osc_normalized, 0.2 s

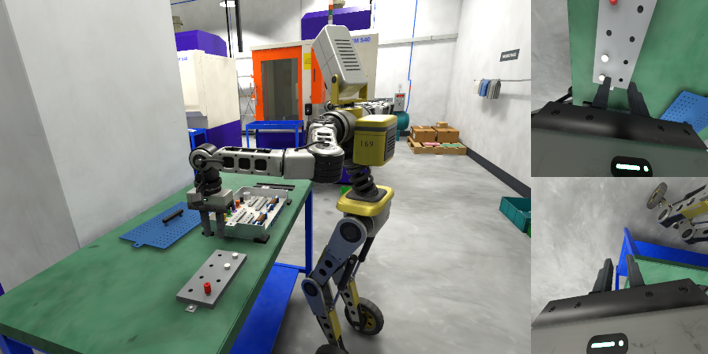R 300 -385 147, 0 0 -100, -68 73 0, 24. L 147 635 111, 0 0 -100, 95 32 0, 30. Base. Camera -376 1051 478, 60 -74 -32, -79 -61 -5

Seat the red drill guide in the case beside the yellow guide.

[0.000, 0.000, 0.000, 0.000, 0.000, 0.000, 0.56, -0.208, 0.282, -0.017, 0.000, 0.000, 0.000, 0.45, 0.000, 0.000, 0.000]
